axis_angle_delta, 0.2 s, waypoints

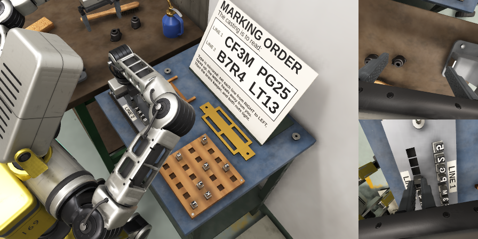R 390 60 52, 0 0 -100, 97 -24 0, 12. L 518 323 164, 0 0 -100, -97 23 0, 110. Base. Camera 52 -487 912, 38 37 -85, 67 -74 -2

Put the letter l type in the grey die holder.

right position: 0.0 0.0 -0.5; rotation: -0.20 -0.98 -0.05 0.2; gripper: 0.0
left position: 0.0 0.0 0.0
base: 0.0 0.0 0.0
